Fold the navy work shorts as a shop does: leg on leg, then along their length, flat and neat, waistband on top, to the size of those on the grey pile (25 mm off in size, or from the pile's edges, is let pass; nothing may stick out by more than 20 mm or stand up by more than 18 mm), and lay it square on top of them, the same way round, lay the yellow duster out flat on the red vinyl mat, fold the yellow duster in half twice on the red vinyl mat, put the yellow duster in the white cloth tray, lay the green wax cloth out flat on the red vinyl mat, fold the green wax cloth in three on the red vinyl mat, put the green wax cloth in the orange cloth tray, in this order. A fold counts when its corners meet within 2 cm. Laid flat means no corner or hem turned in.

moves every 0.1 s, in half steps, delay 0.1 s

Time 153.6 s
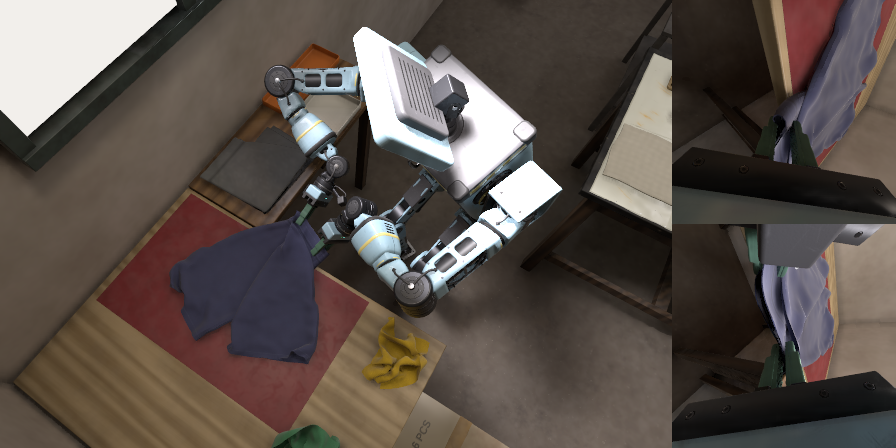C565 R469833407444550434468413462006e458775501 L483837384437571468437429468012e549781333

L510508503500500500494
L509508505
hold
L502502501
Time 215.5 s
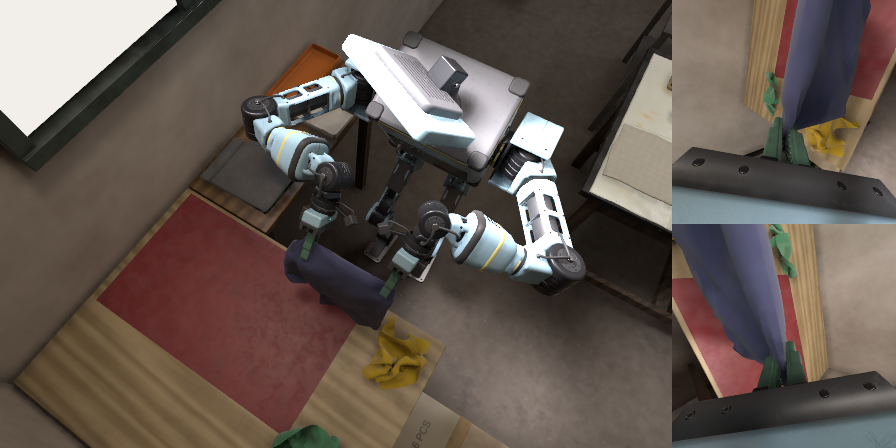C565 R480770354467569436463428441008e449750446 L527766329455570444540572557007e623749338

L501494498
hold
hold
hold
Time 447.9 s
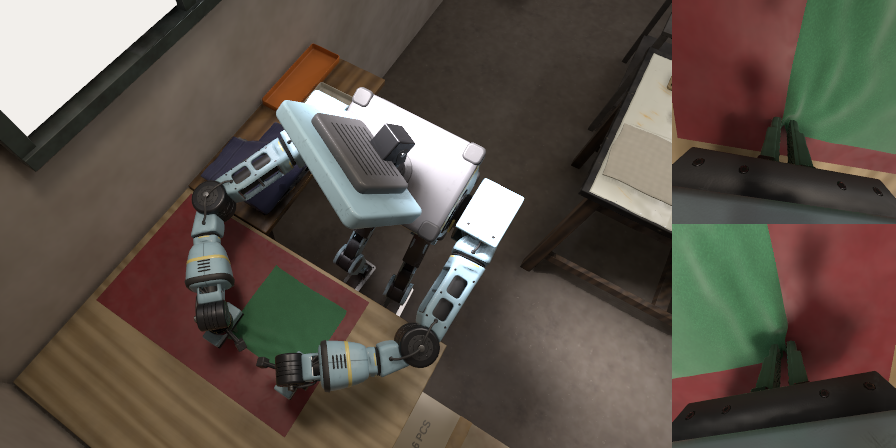C565 R423841323501600502447503415011e416779398 L472841290501600502554497584010e547785303

hold
R497508501500500500497 L499506497500500500497
R497508501500500500497 L499506497500498500497
hold
hold
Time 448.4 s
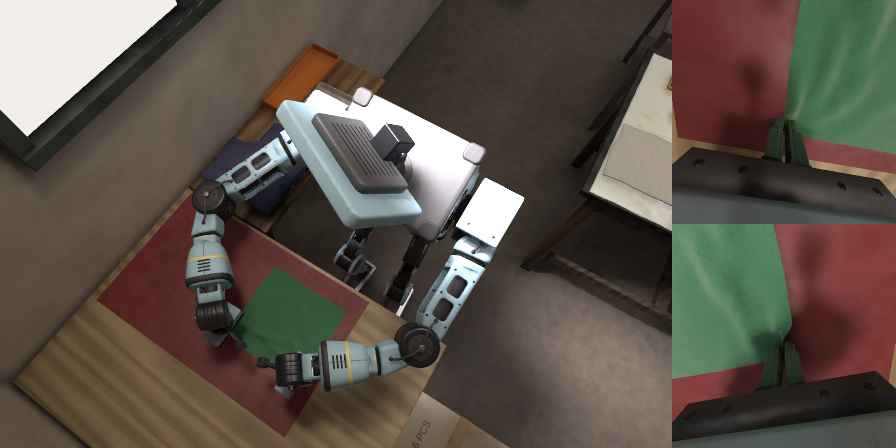C565 R423841323502600502447503415006e416779398 L472841290501600502553497585005e547785303

R497508501500500500495 L501506498500500500495
hold
hold
hold
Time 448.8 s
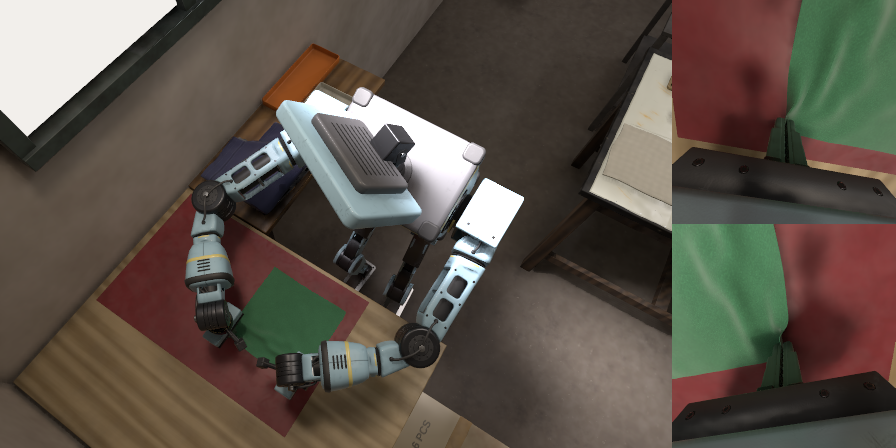C565 R423841323502600502447503415002e416779398 L472841290501600503553497585002e547786303

R499494502 L502494501498500499500
R500482504499500502500 L503480504
R502474505496500503500 L505474507496500503500
R505474507494500503500 L508474511495500504500
R506476510494500503500 L508476511494500503500e517488486
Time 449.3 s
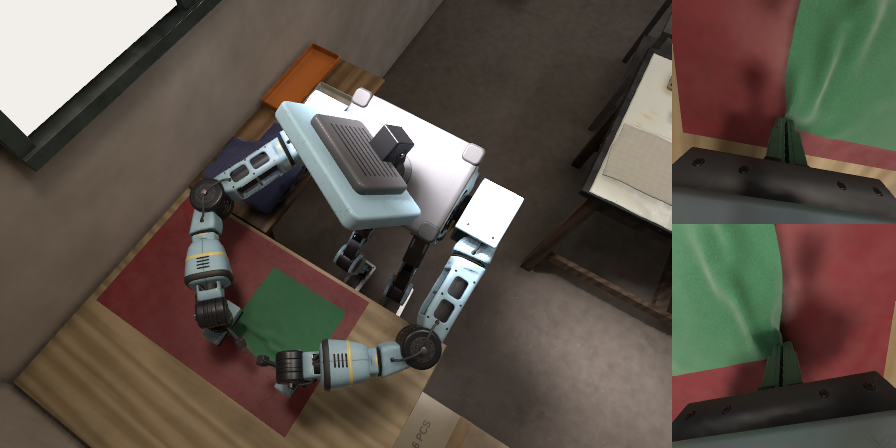C565 R423838324501600501447501415002e414778400 L473838291500600501553499585002e549785302

R504480509496502503500 L505478507494500503500
R503488506 L504488505
R502496501499500502500
hold
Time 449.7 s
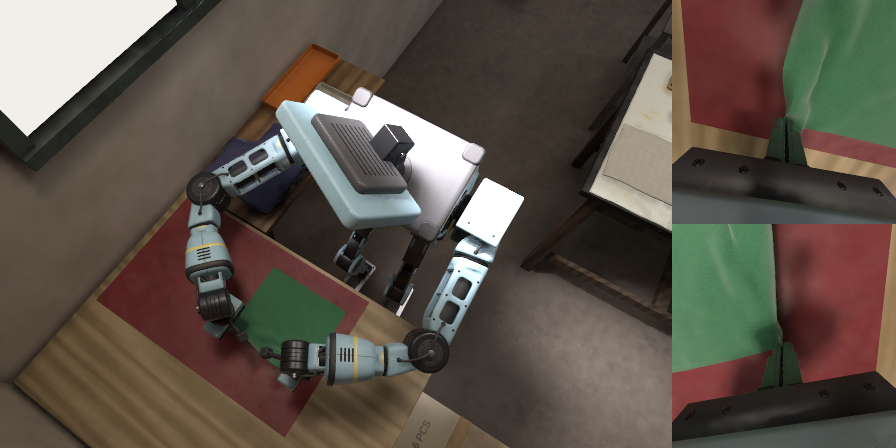C565 R424834325499600498447497416002e412776403 L474833293498600497553504585002e552783300

hold
L499500502
hold
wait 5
R504488509495500502500 L505488507495500504500
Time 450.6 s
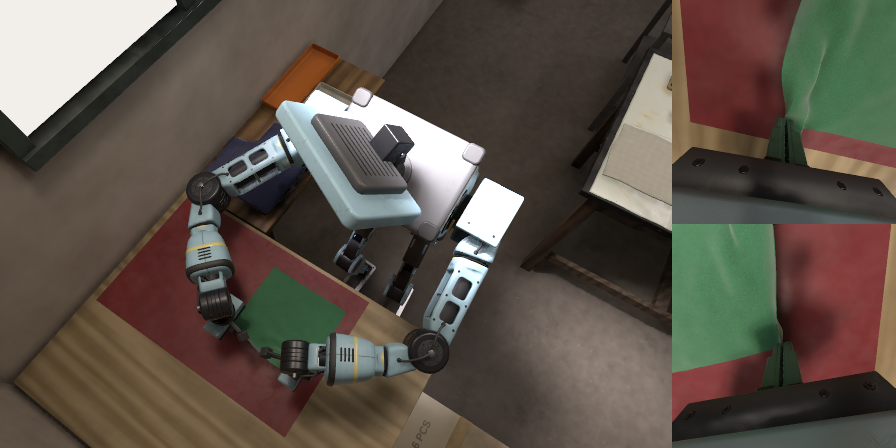C565 R424833325498600497447497415002e412776403 L474833293498600497553504585002e552783300

R510476519490500506500 L512476516490500506500
R512468523489500508500 L516470520489500508500
R513470521489500508500 L515472522487500507500
R513480521482500511500 L515478522482500511500
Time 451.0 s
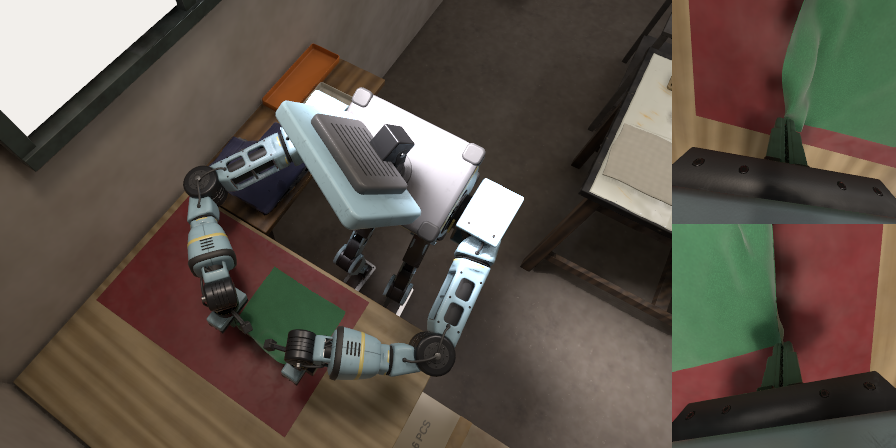C565 R426829329495599491447490416002e410775408 L476829296494599491553511584002e556782297

R516488525475500516500 L518486526476500514500
R518492529472500517500 L518490529474500518500
R518492529475500516500 L519492527474500518500
R516502525475500516500e491502541 L517502523476500514500
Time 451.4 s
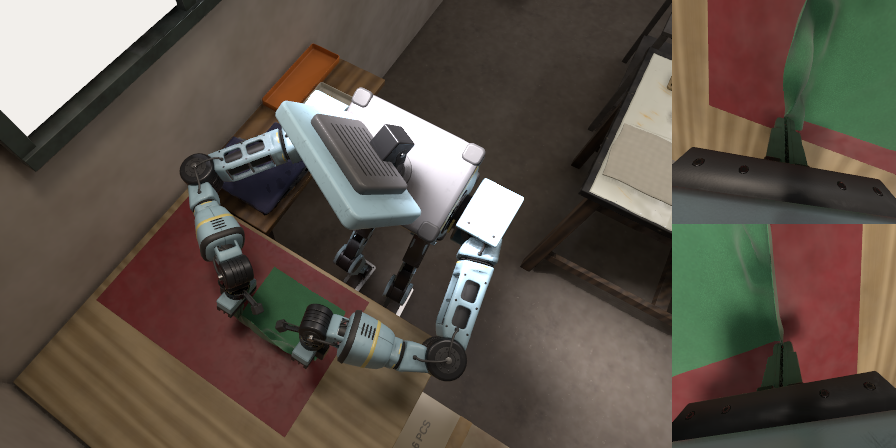C565 R429825334484595474450470419002e406775418 L480825302484595475551530581002e562783295

R514512519476500514500 L513512521476500514500
R512516520478500515500 L512518520476500514500
R512516520479500513500 L512516520479500513500
R509510512486500508500 L508510514486500508500
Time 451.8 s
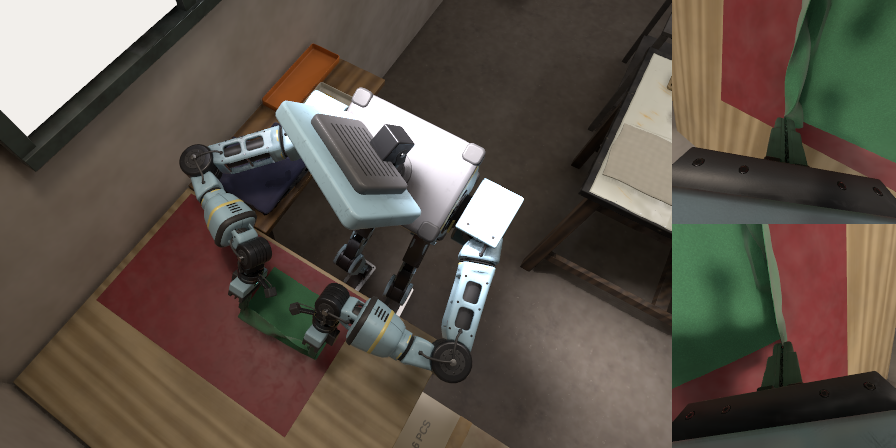C565 R432827339474587458454450426002e405777426 L483827306473587458546550573002e566786294

L503502504496500503500e501496498
hold
hold
hold
